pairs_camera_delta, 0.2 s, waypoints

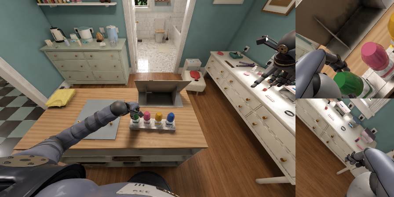R 556 -72 472, 0 68 74, 97 -17 15, 96, tips 15 -12 123, 21 106 124, 4 106 125, -13 107 122, -28 104 102. L -85 106 661, 1 67 74, -33 71 -63, 40, tips 14 -18 124, 24 -73 126, 6 -74 125, -10 -43 56, -22 -42 51. Base. Camera 706, 0 -67 -74

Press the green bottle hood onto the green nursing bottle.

R: position x=+0 y=-1 z=+1 thumb thumb_x=+0 thumb_y=+0 thumb_z=+0 | L: position x=+0 y=+0 z=+0 rotation rx=-0.2 ry=-0.1 rz=+0.1 grip=-13 index index_x=+0 index_y=-1 index_z=+0 ring ring_x=+0 ring_y=+0 ring_z=+0 little little_x=+0 little_y=+0 little_z=+0 | base forward=+0 left=+0 turn_left=+0.0
